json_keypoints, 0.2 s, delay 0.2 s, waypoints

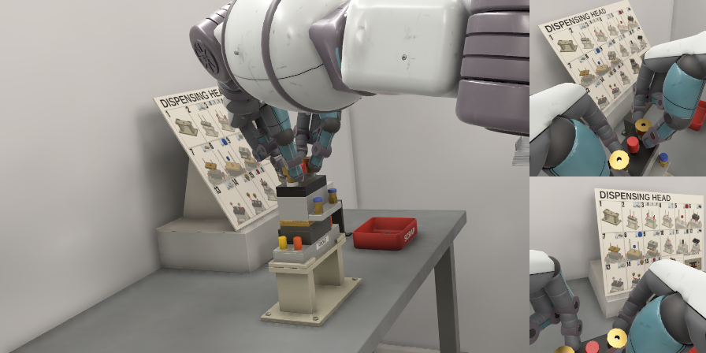R 797 247 231, 20 34 -92, 87 -49 1, 11, tips 21 35 153, 23 79 154, 9 55 79. L 787 320 232, -20 -36 -91, -88 48 0, 10, tips 20 -37 153, 23 -80 155, 9 -56 79. Camera 199 1113 404, 61 -77 -18, -79 -60 -11
{"right": {"points": [772.4, 206.1, 341.4, 783.1, 254.4, 231.0, 810.3, 239.2, 231.4], "thumb": [21.0, 35.2, 153.4], "index": [23.5, 78.8, 154.4], "middle": [8.8, 54.8, 78.7]}, "left": {"points": [810.8, 362.6, 341.1, 773.9, 327.0, 231.6, 800.3, 312.5, 231.5], "thumb": [20.2, -37.4, 153.1], "index": [23.2, -80.3, 154.8], "middle": [9.1, -55.6, 78.7]}}

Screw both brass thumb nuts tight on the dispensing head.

{"right": {"points": [799.4, 198.2, 341.3, 779.3, 245.1, 231.1, 816.9, 246.7, 231.3], "thumb": [21.0, 30.6, 153.5], "index": [22.9, 82.6, 154.5], "middle": [8.8, 54.8, 80.7]}, "left": {"points": [781.8, 368.4, 341.9, 764.5, 318.9, 232.2, 803.4, 320.7, 232.2], "thumb": [21.1, -31.0, 153.2], "index": [22.0, -86.9, 154.6], "middle": [9.1, -55.1, 84.2]}}
